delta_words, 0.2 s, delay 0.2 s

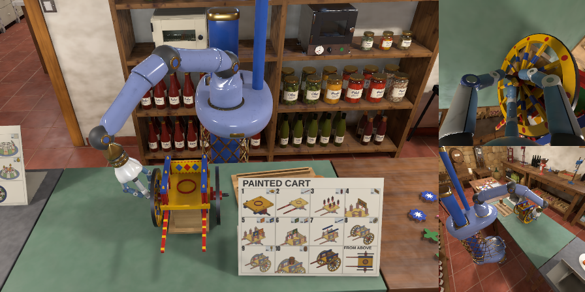R -266 812 832, 39 92 1, 92 -39 3, 28, tips 0 -22 146, 19 11 147, -19 11 147. Base. Camera 937, -1 60 80, 100 2 0

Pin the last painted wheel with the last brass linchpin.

R near 6 tipaway 0 open 1t500500500i500500500m500501500 B500500500
